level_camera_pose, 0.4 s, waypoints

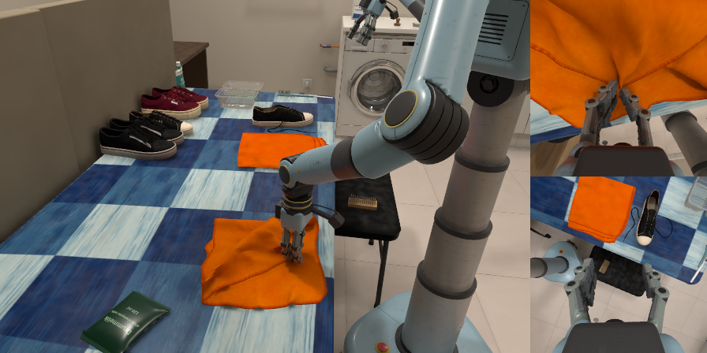R 328 273 1512, -42 90 -9, -27 -3 96, 75. L 76 628 746, 1 100 0, 49 -1 87, 4. Camera 1391, 0 49 87, 100 -1 0
R582568628458590491473497596075 L519657436501600500549499587004

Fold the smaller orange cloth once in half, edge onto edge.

L517650435501600500551500586000
